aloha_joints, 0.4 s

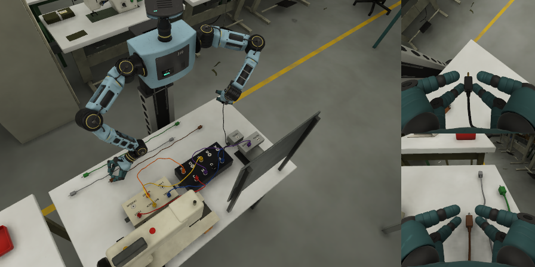R joints 60 68 -122 107 25 -96 -107, 275 -524 55, -1 -87 -50, -100 1 0, 20, tips 19 -19 109, 19 18 108, -19 21 131, -19 -21 131. L joints 83 54 -108 119 -85 99 106, 278 248 170, -49 29 -83, 72 67 -19, 24, tips 19 20 109, 19 -20 109, -19 -13 129, -19 14 129. Torso joints 798. Base. Camera 954 -541 1306, -41 38 -83, 61 79 6
[1.453, 0.941, -1.884, 2.076, -1.485, 1.734, 1.851, 0.21, 0.019, 0.020, 0.109, 0.019, -0.020, 0.109, -0.019, -0.013, 0.129, -0.019, 0.014, 0.129, 1.050, 1.190, -2.138, 1.860, 0.435, -1.678, -1.873, 0.18, 0.019, -0.019, 0.109, 0.019, 0.018, 0.108, -0.019, 0.021, 0.131, -0.019, -0.021, 0.131, 0.798, 0.000, 0.000, 0.000]

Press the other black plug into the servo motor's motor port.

[1.554, 1.108, -1.767, 2.090, -1.478, 1.697, 1.505, 0.21, 0.019, 0.020, 0.109, 0.019, -0.020, 0.109, -0.019, 0.002, 0.122, -0.019, -0.002, 0.123, 1.050, 1.190, -2.138, 1.860, 0.435, -1.678, -1.873, 0.19, 0.019, -0.019, 0.109, 0.019, 0.018, 0.109, -0.019, 0.021, 0.131, -0.019, -0.022, 0.130, 0.798, 0.000, 0.000, 0.000]
